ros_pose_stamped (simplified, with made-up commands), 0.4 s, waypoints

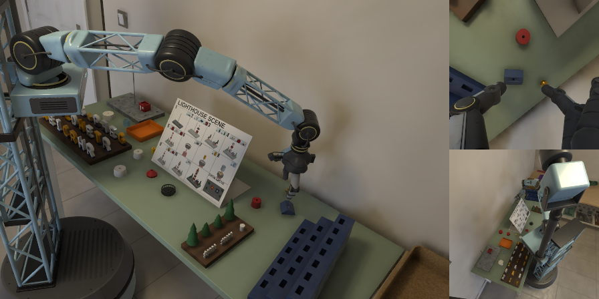R 890 -318 115, 1 14 -99, 20 97 14, 71, tips 0 -48 176, 30 125 156, 0 46 178, -30 122 159. Base. Camera 331 -1312 951, 24 81 -54, 97 -24 8
pose: {position: {x: 0.8903, y: -0.3180, z: 0.1154}, orientation: {x: -0.100, y: -0.992, z: -0.073, w: 0.000}}
gripper: {position: 0.0711}
thumb: {thumb_x: 0.0000, thumb_y: -0.0482, thumb_z: 0.1758}
index: {index_x: 0.0303, index_y: 0.1252, index_z: 0.1564}
middle: {middle_x: 0.0000, middle_y: 0.0461, middle_z: 0.1778}
ring: {ring_x: -0.0303, ring_y: 0.1221, ring_z: 0.1593}
base: {forward: 0.0000, left: 0.0000, turn_left: 0.000}

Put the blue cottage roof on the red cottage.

pose: {position: {x: 0.8997, y: -0.3396, z: 0.0681}, orientation: {x: -0.130, y: -0.989, z: -0.069, w: -0.011}}
gripper: {position: 0.0715}
thumb: {thumb_x: 0.0000, thumb_y: -0.0479, thumb_z: 0.1758}
index: {index_x: 0.0303, index_y: 0.1261, index_z: 0.1558}
middle: {middle_x: 0.0000, middle_y: 0.0458, middle_z: 0.1778}
ring: {ring_x: -0.0303, ring_y: 0.1250, ring_z: 0.1572}
base: {forward: 0.0004, left: 0.0000, turn_left: 0.000}
